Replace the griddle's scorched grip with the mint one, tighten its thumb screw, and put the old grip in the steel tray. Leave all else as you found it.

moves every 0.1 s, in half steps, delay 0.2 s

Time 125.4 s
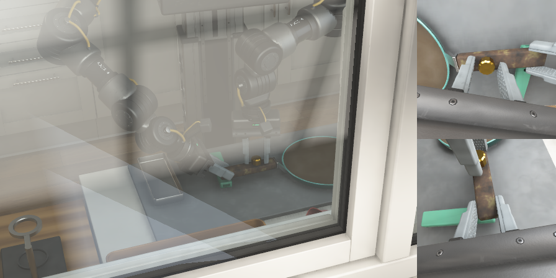C532 R505737596574564521528500404029e414654617 L522734601501600500400501509036e570651632

L500500502500568498500
L500500502500566498500
L500498500500564500500
L502500498500564500500
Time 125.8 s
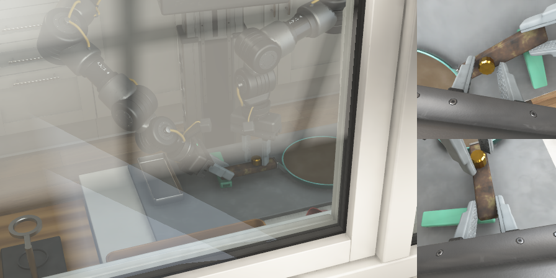C532 R505737596574564521528500404029e414654617 L522733601501600500415501552036e570648631

L502500500500566500500
L500500500500566500500
L500498500500566500500
L500500500500566498500
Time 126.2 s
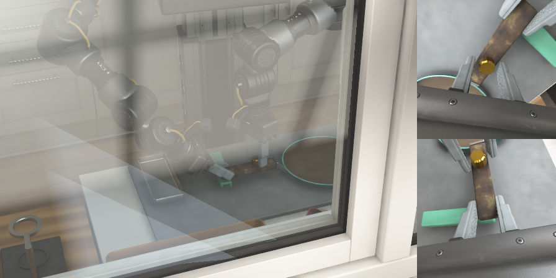C532 R505737596574564521528500404029e414654617 L522734601501600499447502585036e570646631

L500500500500566498500
L498500500500566500500
L500498500500566500500
L500500502500566500500
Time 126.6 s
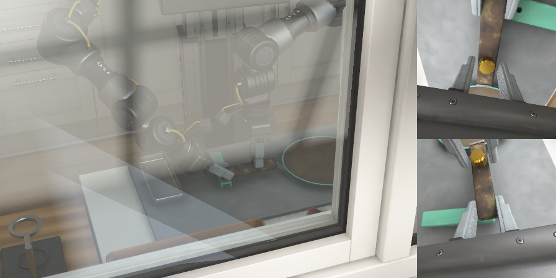C532 R505737596574564521528500404029e414654617 L522734601502600498491502600036e570643630

L500500502500566500500
L500500500500566500500
L500498498500566498500
L500498500500566498500
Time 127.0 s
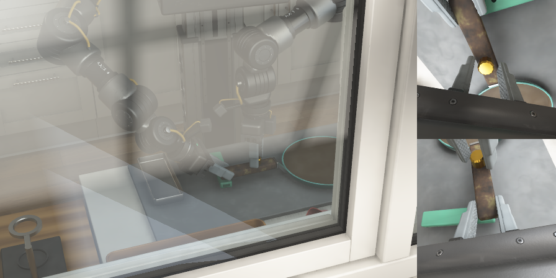C532 R505737596574564521528500404029e414654617 L522734601500600498536502593036e570641630

L500500500500566500500
L500500500500566500500
L500500500500566500500
L500500502500566500500
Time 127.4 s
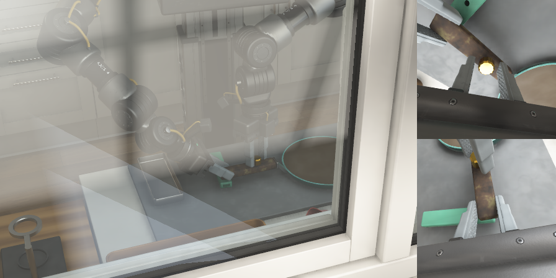C532 R505737596574564521528500404029e414654617 L522733601500600498574501567036e569637630

L500498502500566500500
L500498500500566498500
L500500500500554498500
L500500500500530500500
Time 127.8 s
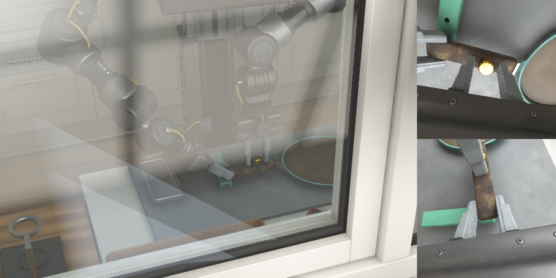C532 R505737596574564521528500404029e414654617 L522733601499600498597501526036e569634629

hold
hold
hold
hold
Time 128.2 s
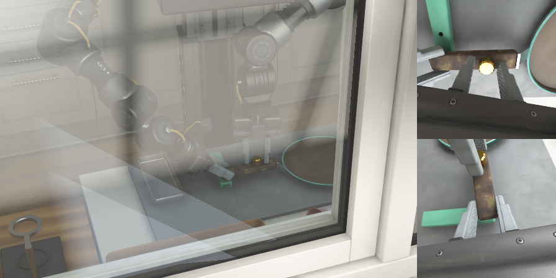C532 R505737596574564521528500404029e414654617 L522733601499600498600501501036e568633629

hold
hold
L500500500500500500497
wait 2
L500500500500500500497
hold
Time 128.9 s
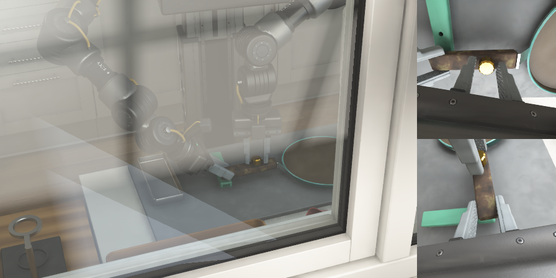C532 R505737596574564521528500404029e414654617 L522733601499600498600501501033e568633629

L500500500500500500497
hold
L500498502500500500497
hold
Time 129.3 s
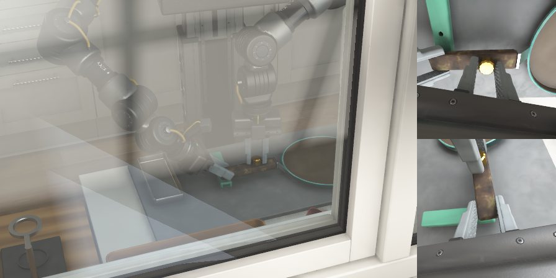C532 R505737596574564521528500404029e414654617 L522733601499600498600501501027e568633629

L500498500500500500497
L500500500
L500500500500500500497
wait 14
L500500500500484500500
L500500500500452500500
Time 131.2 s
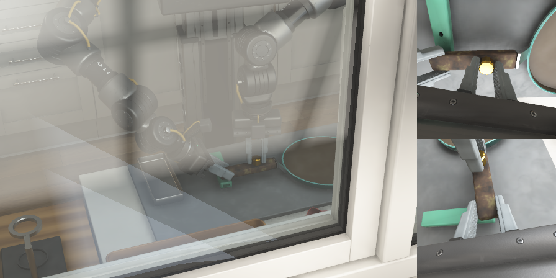C532 R505737596574564521528500404029e414654617 L522733601499600498600501501023e568633629

L500500500500428500500
L500500500500416500500
L500500500500414502500
L500500500500414502500
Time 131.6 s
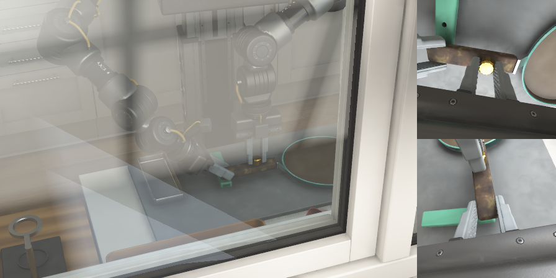C532 R505737596574564521528500404029e414654617 L522733601500600498596501529023e569635629

L502500500500414500500
L502500500498414500500
L502500500498414500500
L502500500500414502500
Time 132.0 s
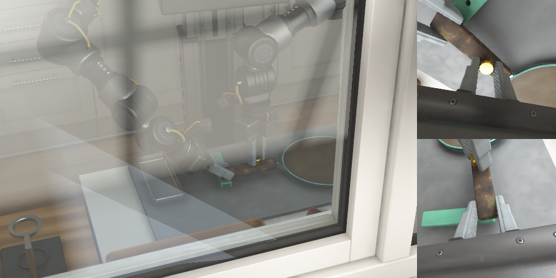C532 R505737596574564521528500404029e414654617 L522733601501600498563501578023e569640630

L502500500500414502500
L500500500500416502500
L500500500500416500500
L500500500498414500500
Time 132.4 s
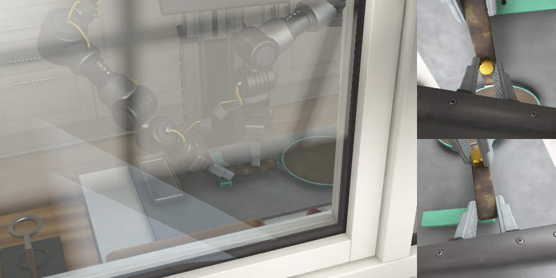C532 R505737596574564521528500404029e414654617 L522733601501600499508501600023e570644631

L500500500498416500500
L500500500500416502500
L500500500500414502500
L502500500500414500500
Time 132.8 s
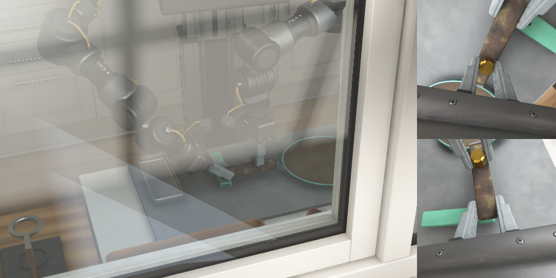C532 R505737596574564521528500404029e414654617 L522733601502600499451502587023e570648631

L502498502500414500500
L500498502500416500500
L500500502498416502500
L500500502498430502500
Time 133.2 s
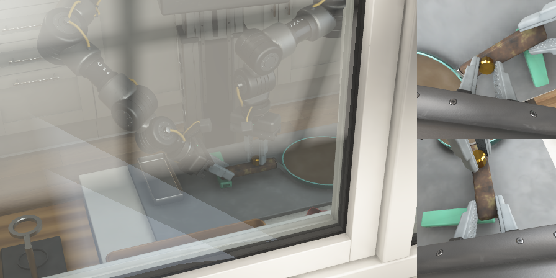C532 R505737596574564521528500404029e414654617 L522733601502600500410501543023e570652632

L500500502500462500500
hold
L500500500500498500500
hold
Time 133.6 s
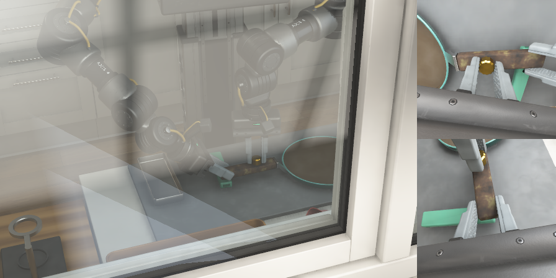C532 R505737596574564521528500404029e414654617 L522733601501600500400501499023e570652632

hold
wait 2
L500498500
Le502490498
L502496500
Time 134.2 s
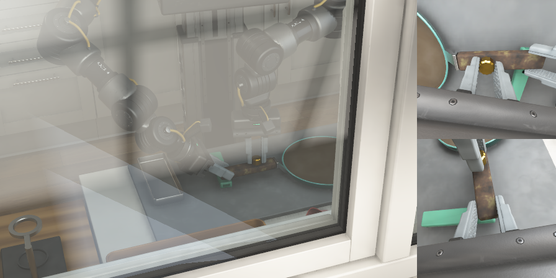C532 R505737596574564521528500404029e414654617 L522733601501600500400501498023e570652632

hold
L500500500
hold
hold
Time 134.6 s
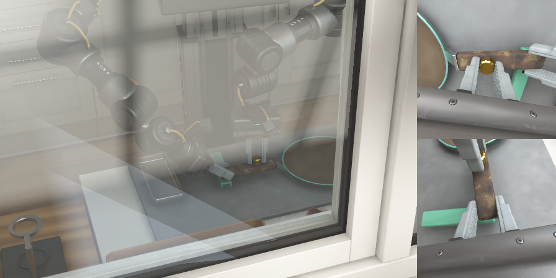C532 R505737596574564521528500404029e414654617 L522733601501600500400501498023e570651632

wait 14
L500500500500500500513
hold
hold
hold
hold
hold
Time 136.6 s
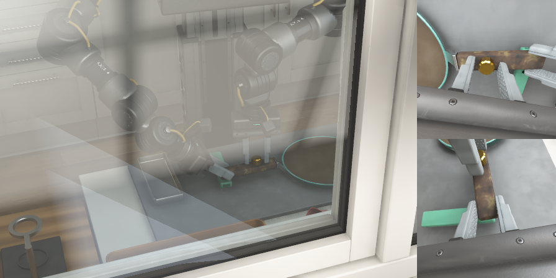C532 R505737596574564521528500404029e414654617 L522733601501600500400501498036e570651632

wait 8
L500500500500510500500
L500500500500534500500
L500498502500554500500
L500498502500564500500
L500500500500566500500
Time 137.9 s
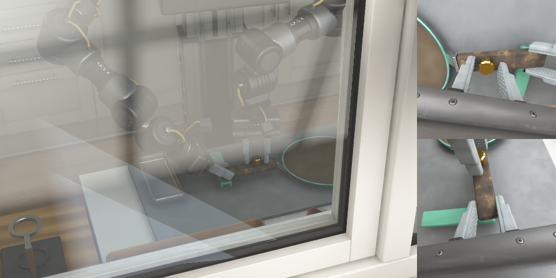C532 R505737596574564521528500404029e414654617 L522733601501600500400501507036e570650632

L500500500500566498500
L500500500500566498500
L500498500500566500500
L500500500500566500500
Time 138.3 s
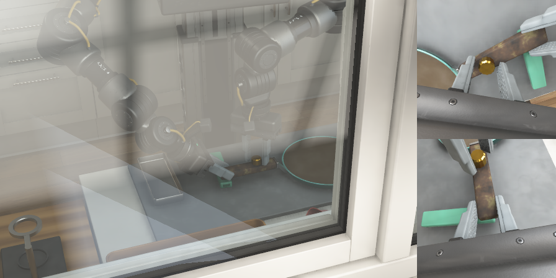C532 R505737596574564521528500404029e414654617 L522733601501600499414501551036e570648631

L500500500500566500500
L500500500500566500500
L502498500500566498500
L502500500500566498500
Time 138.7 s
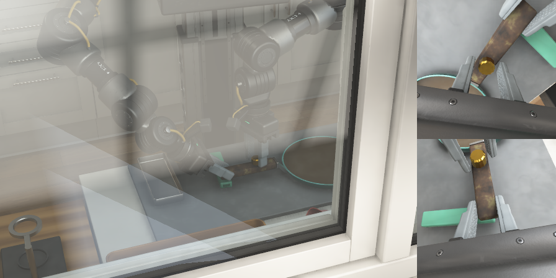C532 R505737596574564521528500404029e414654617 L522733601501600499446502584036e570646631

L500500500500566500500
L498500500500566500500
L500498502500564500500
L500500502500566500500
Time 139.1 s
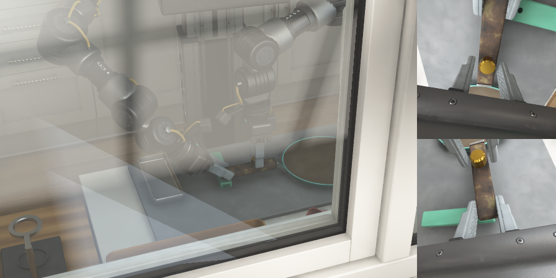C532 R505737596574564521528500404029e414654617 L522733600501600498490502599036e570643630

L500500500500566500500
L500500500500566498500
L500498500500566498500
L500500502500566500500
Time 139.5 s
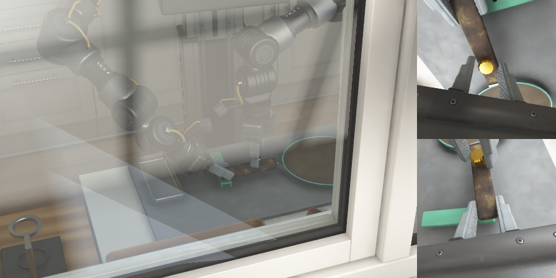C532 R505737596574564521528500404029e414654617 L522733601500600498535502594036e570640630

L500500500500566500500
L500500500500566500500
L498498500500566500500
L500498500500564500500
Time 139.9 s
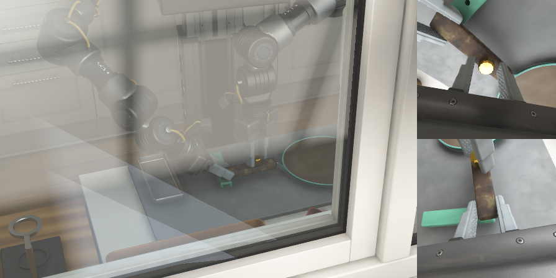C532 R505737596574564521528500404029e414654617 L522733601500600498573502568036e570637630

L500498500500566498500
L500500500500566498500
L500500502500556500500
L500500500500532500500
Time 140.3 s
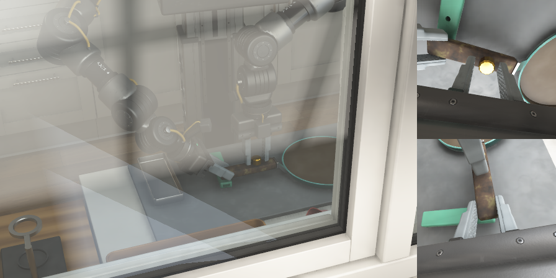C532 R505737596574564521528500404029e414654617 L522733601500600498596501528036e568634629

hold
L500500500
hold
hold
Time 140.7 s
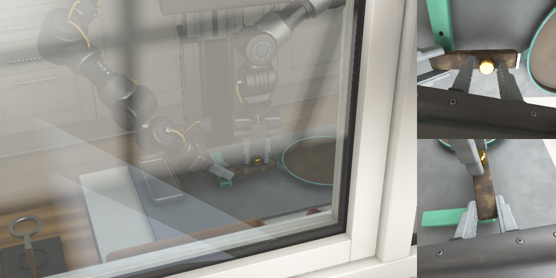C532 R505737596574564521528500404029e414654617 L522733601499600498600501502036e568632629

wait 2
L500500502500500500497
hold
L500500500500500500497
L500500500500500500497
L500500500500500500497
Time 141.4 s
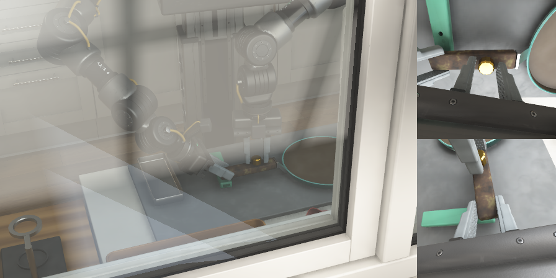C532 R505737596574564521528500404029e414654617 L522733601499600498600501502032e568632629

L500500500500500500497
L500498500500500500497
L500498500500500500497
L500498500500500500497
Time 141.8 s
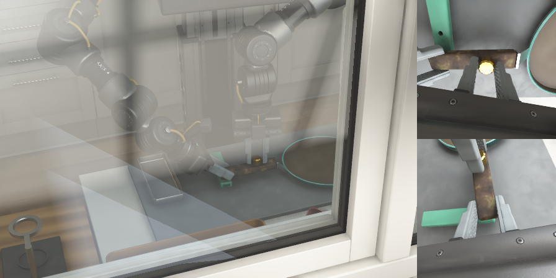C532 R505737596574564521528500404029e414654617 L522733601499600498600501502026e568632629

L500500500500500500497
hold
L500500500500500500497
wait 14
L500500500500488500500
L500500500500458500500
L500500500500430502500
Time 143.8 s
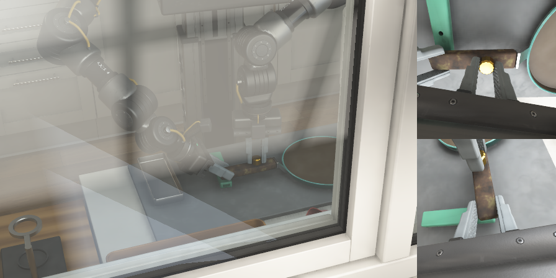C532 R505737596574564521528500404029e414654617 L522733601500600498600500502023e568632629

L500500500500416502500
L500500500500414502500
L500500500498414500500
L500500502498414500500
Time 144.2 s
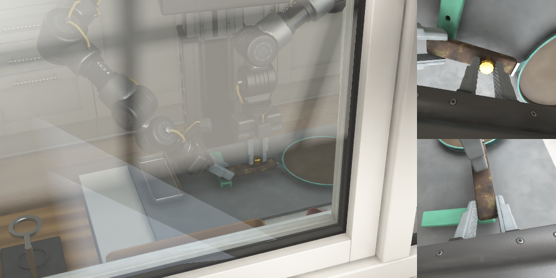C532 R505737596574564521528500404029e414654617 L522733601500600498591501541023e569636629

L500500502500414502500
L500500500500414502500
L500500500500414502500
L500500500498414502500
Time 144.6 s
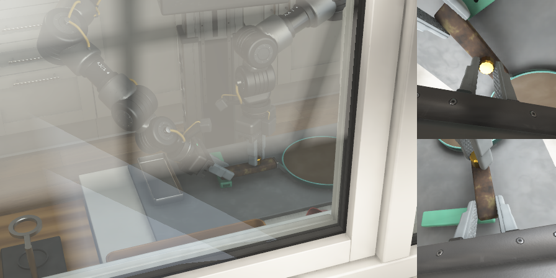C532 R505737596574564521528500404029e414654617 L522733601501600498551501586023e570641630

L500500500498416502500
L500500500500416500500
L500500500500414500500
L500500500498414502500
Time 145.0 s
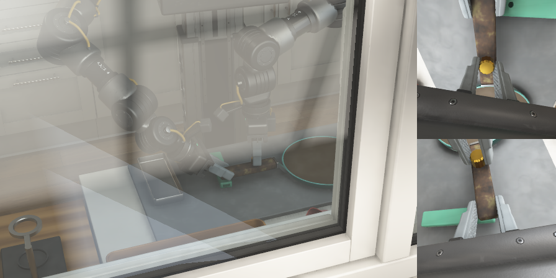C532 R505737596574564521528500404029e414654617 L522733601501600498494502600023e571645631

L500500502498414502500
L500500502500416502500
L500500502500414500500
L500500500500414500500
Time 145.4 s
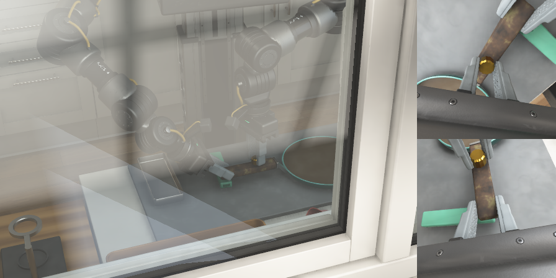C532 R505737596574564521528500404029e414654617 L522733601501600499439502579023e571649631

L500500500500416502500
L500500500500414502500
L500500500500426500500
L500500500500458500500
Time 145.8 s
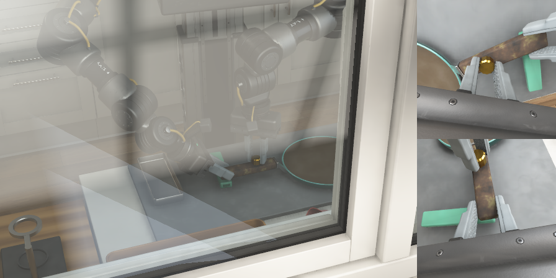C532 R505737596574564521528500404029e414654617 L522733601501600500405501531023e570652632

hold
hold
L500500500500500500500
hold
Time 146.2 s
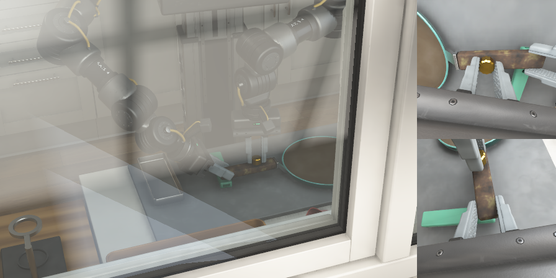C532 R505737596574564521528500404029e414654617 L522733601501600500400501498023e570652632

L500498500
hold
Le502488498
L500496500
L500500500
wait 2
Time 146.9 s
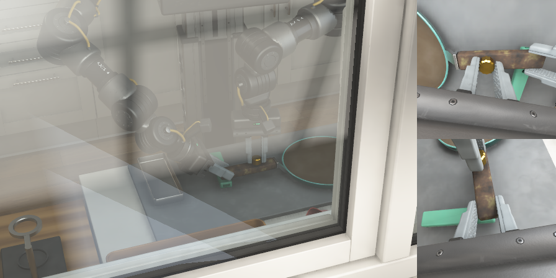C532 R505737596574564521528500404029e414654617 L522733601501600500400501498023e570650632

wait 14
L500500502500500500513
hold
hold
hold
hold
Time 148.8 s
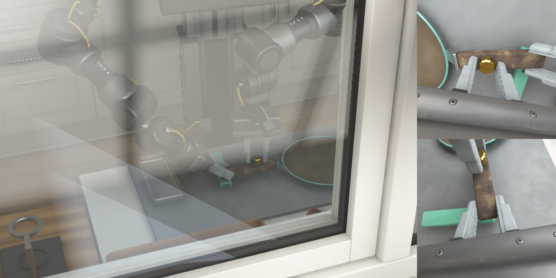C532 R505737596574564521528500404029e414654617 L522733601501600500400501498036e570650632

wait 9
L500498500500500500497
hold
hold
L500500500500500500497
hold
L500500500500500500497
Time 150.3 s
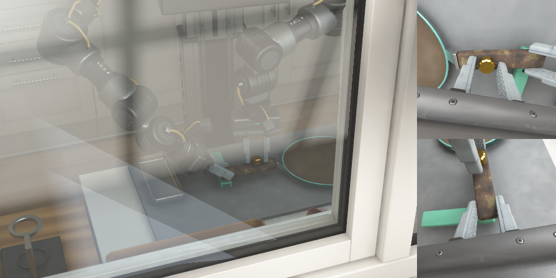C532 R505737596574564521528500404029e414654617 L522733601501600500400501498033e570650632

hold
L500500500500500500497
hold
L500500500500500500497
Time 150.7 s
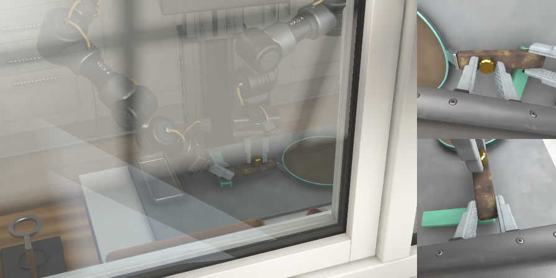C532 R505737596574564521528500404029e414654617 L522733601501600500400501498027e570650632

hold
L500500502500500500497
hold
hold
hold
L500500500
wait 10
L500500500500500500513
hold
hold
hold
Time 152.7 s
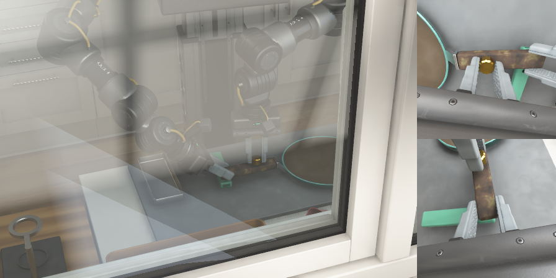C532 R505737596574564521528500404029e414654617 L522733601501600500400501498023e570650632

hold
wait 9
L500500500500510500500
L500500500500534500500
L500498500500554500500
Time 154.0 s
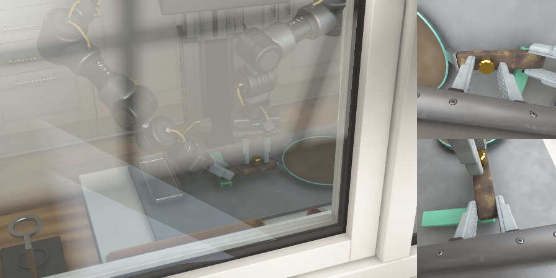C532 R505737596574564521528500404029e414654617 L522733601501600501400501498036e570650632

L500498502500564500500
L500500502500566500500
L500500502502568500500
L500500500502566500500
